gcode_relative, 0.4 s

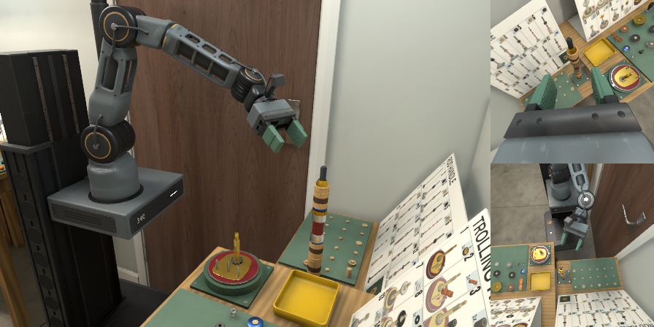R 588 -14 331, 70 -45 -55, -55 -84 0, 60. Base. Camera 761 -742 567, -33 87 -37, 93 36 1

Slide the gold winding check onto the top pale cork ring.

G91 G1 X-8.6 Y5.6 Z4.2
